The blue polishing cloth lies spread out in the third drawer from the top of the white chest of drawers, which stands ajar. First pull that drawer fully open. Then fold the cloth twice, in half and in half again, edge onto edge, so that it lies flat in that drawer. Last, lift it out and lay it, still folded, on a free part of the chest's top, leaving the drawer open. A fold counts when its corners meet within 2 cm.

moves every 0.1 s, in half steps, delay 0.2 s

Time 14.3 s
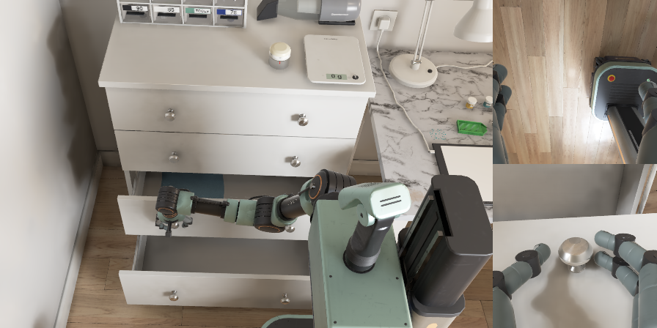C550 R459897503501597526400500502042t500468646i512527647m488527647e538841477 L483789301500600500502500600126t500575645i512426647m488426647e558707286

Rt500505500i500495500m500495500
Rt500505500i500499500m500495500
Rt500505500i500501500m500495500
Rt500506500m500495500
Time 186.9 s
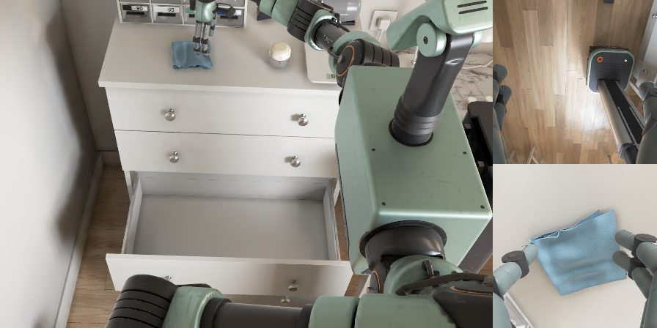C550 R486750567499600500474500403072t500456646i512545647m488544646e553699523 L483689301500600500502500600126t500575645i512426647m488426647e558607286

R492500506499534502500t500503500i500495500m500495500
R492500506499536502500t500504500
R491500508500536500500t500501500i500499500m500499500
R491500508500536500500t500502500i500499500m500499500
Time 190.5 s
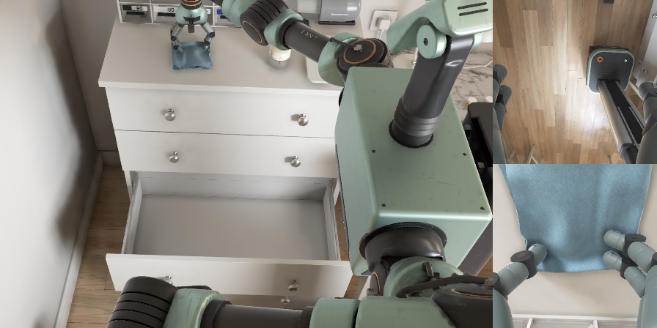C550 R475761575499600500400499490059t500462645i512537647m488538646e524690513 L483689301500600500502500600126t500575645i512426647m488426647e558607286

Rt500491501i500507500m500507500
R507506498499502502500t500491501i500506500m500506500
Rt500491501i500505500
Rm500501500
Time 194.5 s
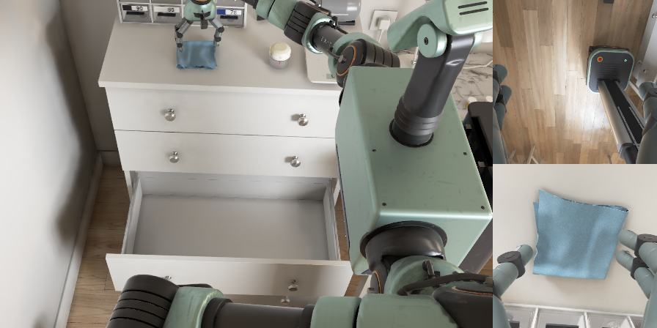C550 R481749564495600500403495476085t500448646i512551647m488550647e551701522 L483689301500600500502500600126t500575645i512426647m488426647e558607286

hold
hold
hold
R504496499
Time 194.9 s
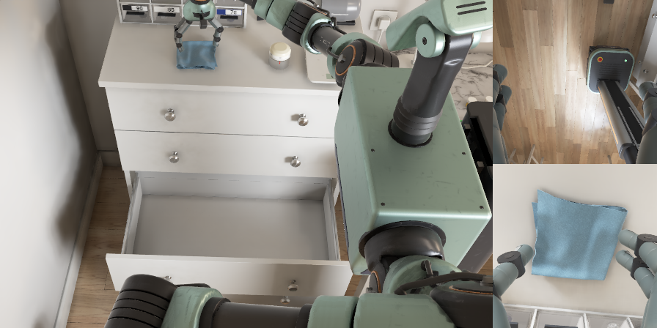C550 R481749564495600499403495476085t500448646i512551647m488550647e551701522 L483689301500600500502500600126t500575645i512426647m488426647e558607286

hold
hold
R504498489506504500500t500497500i500503500m500503500
R507502473515508501500t500495500i500505500m500506500
R510504457521514501500m500505500
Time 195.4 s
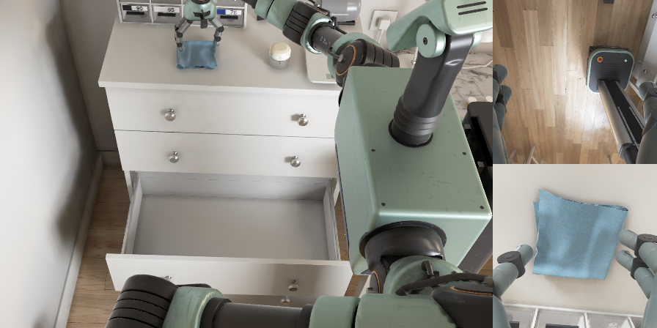C550 R481749564495600499403495476085t500448646i512551647m488550647e552701523 L483689301500600500502500600126t500575645i512426647m488426647e558607286

R512506447525516500500
R512514441527518501500
R514520441527518501500
R514526446527518501500
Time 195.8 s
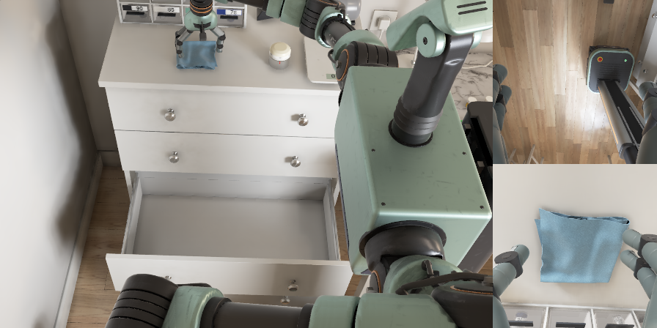C550 R483751555496598517401499485095t500444646i512555647m488555647e563695526 L483689301500600500502500600126t500575645i512426647m488426647e558607286

R515526455525516500500
R515522463519514500500
R511512474513510500500
R506506487506506500500
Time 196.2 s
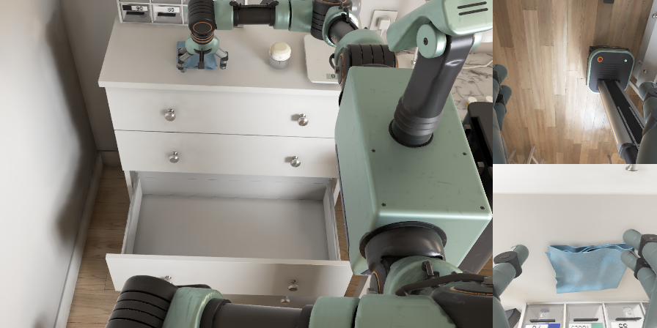C550 R485756546499594535400500497095t500444646i512555647m488555647e566699525 L483689301500600500502500600126t500575645i512426647m488426647e558607286

R504500495
hold
hold
hold
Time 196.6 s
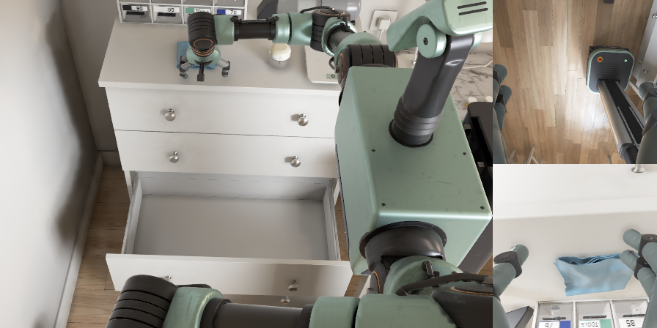C550 R486758542500591541400500502095t500444646i512555647m488555647e565705523 L483689301500600500502500600126t500575645i512426647m488426647e558607286

hold
R502498501
hold
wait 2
R502498494506500500500
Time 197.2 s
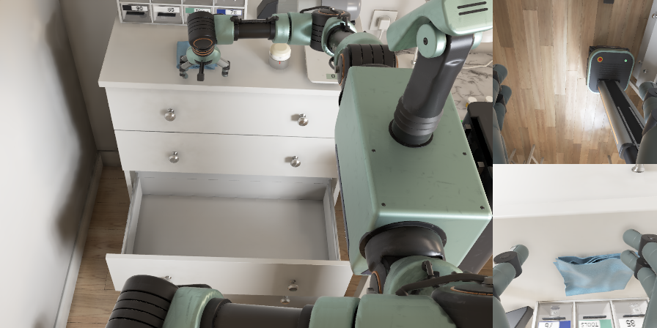C550 R486758543501591540400500502095t500444646i512555647m488555647e565705523 L483689301500600500502500600126t500575645i512426647m488426647e558607286

R502498488515500499500
R502500482522500499500
R503498478527500501500
R504500476532500500500
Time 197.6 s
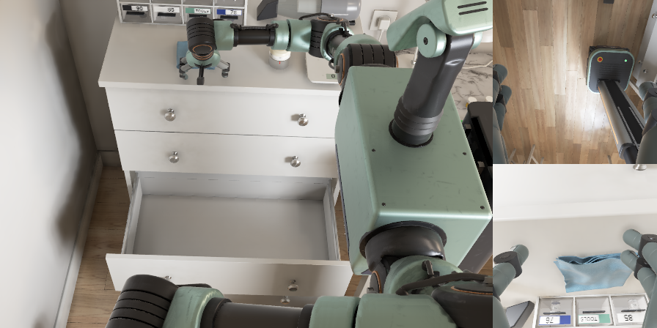C550 R486758541501587549400500502095t500444646i512555647m488555647e565711520 L483689301500600500502500600126t500575645i512426647m488426647e558607286

R505500474532500498500
R503500473534500499500
R502498475534500501500
R504500476532500500500
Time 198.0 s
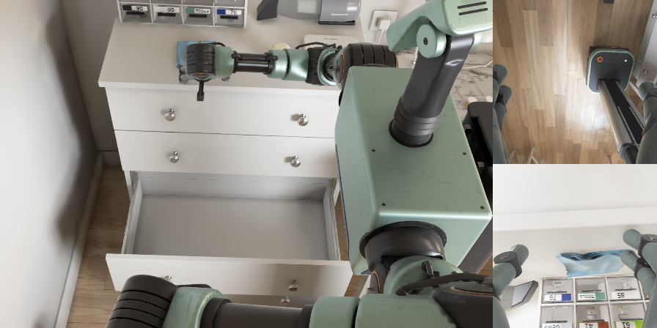C550 R486758536501574567400500501095t500444646i512555647m488555647e563728508 L483689301500600500502500600126t500575645i512426647m488426647e558607286

R505500479528500499500
R503500484523500499500
R503498491517500499500
hold
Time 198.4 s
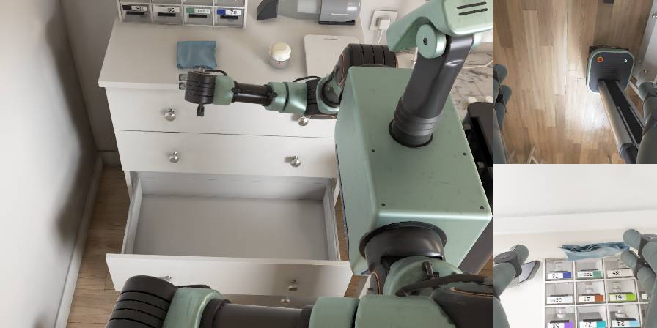C550 R487758532501559581400500501095t500444646i512555647m488555647e563740494 L483689301500600500502500600126t500575645i512426647m488426647e558607286

hold
R502498501
hold
R501496498
R502484488
R501470477
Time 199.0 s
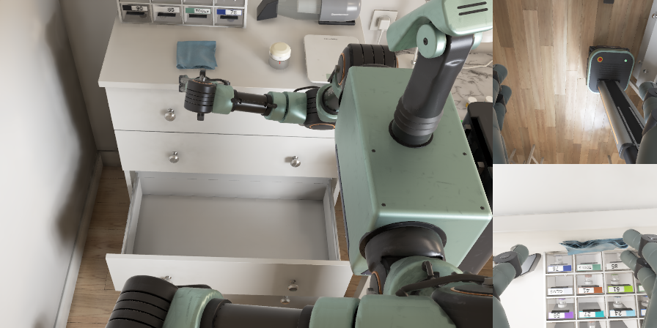C550 R487758531501556583400500501095t500444646i512555647m488555647e563742491 L483689301500600500502500600126t500575645i512426647m488426647e558607286

R501456466
R501450460
R503456467
R502466475
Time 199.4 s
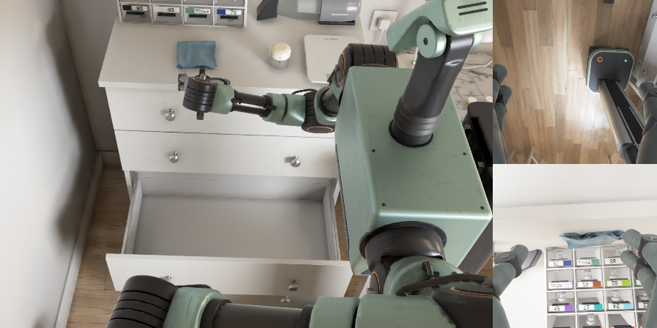C550 R486753527501556583400500501095t500444646i512555647m488555647e561743488 L483689301500600500502500600126t500575645i512426647m488426647e558607286

R502482488
hold
hold
R502500501
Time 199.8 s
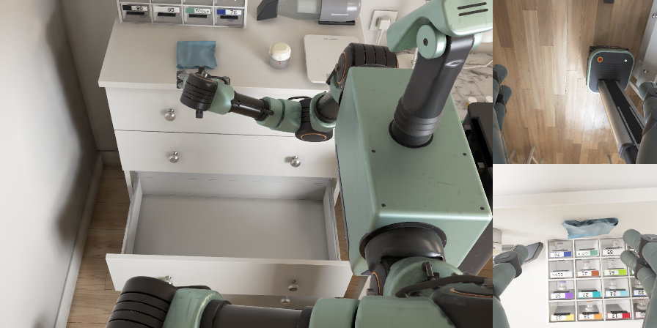C550 R487746521501556583400500501095t500444646i512555647m488555647e558745484 L483689301500600500502500600126t500575645i512426647m488426647e558607286

hold
hold
hold
hold
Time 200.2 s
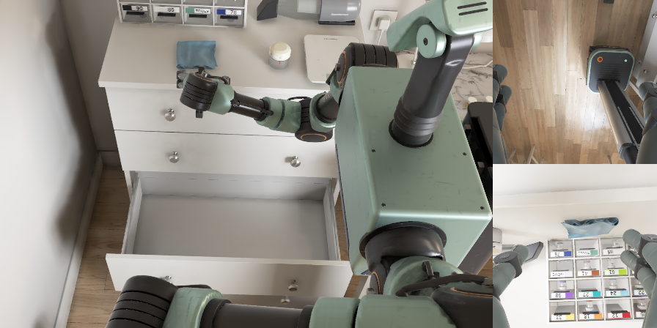C550 R486746521501556583400500501095t500444646i512555647m488555647e558745484 L483689301500600500502500600126t500575645i512426647m488426647e558607286

hold
hold
hold
hold
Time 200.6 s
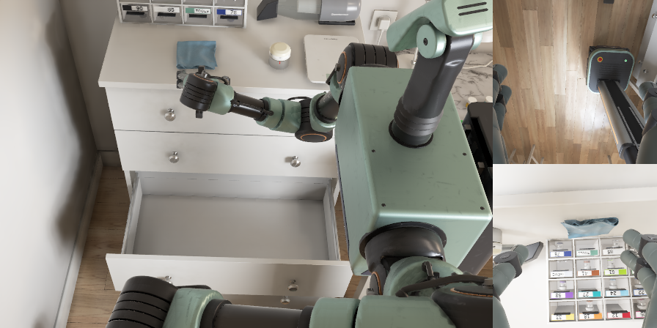C550 R486746521501556583400500501095t500444646i512555647m488555647e558745484 L483689301500600500502500600126t500575645i512426647m488426647e558607286

done
